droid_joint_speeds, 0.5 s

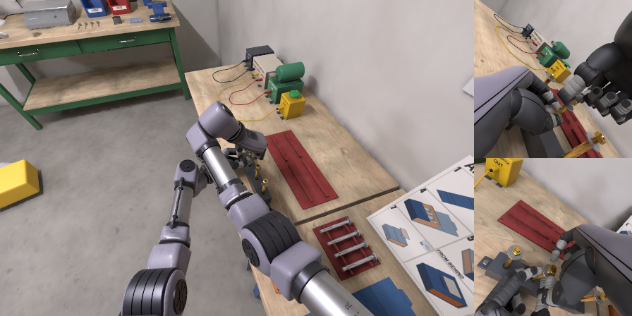R joints 60 -18 38 -46 -108 97, 656 -189 900, 0 0 -100, -4 -100 0, 13, tips 15 27 109, 23 66 110, 5 44 74, -11 40 66, -27 37 59. L joints 51 -19 35 71 -52 -3, 660 -183 870, -24 -96 -16, -97 25 0, 5, tips 15 -38 124, 21 -57 125, 5 -58 125, -12 -43 56, -28 -41 51. Torso joints 350. Base. Head -16 52. Camera 233 -20 1457, 60 -17 -78, -27 -96 0

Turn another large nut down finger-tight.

[-0.53, 0.01, 1.13, 0.26, 0.60, -1.92, 0.86, 0.000, 0.000, 0.000, 0.000, 0.000, 0.000, 0.000, 0.000, 0.000, 0.000, 0.000, 0.000, 0.000, 0.000, 0.000, 0.02, 0.00, -0.03, 0.02, 0.01, -0.02, 1.00, 0.000, 0.000, 0.000, 0.000, 0.000, 0.000, 0.000, 0.000, 0.000, 0.000, 0.000, 0.000, 0.000, 0.000, 0.000, 0.000, 0.000, 0.000, 0.000, 0.00, 0.00]
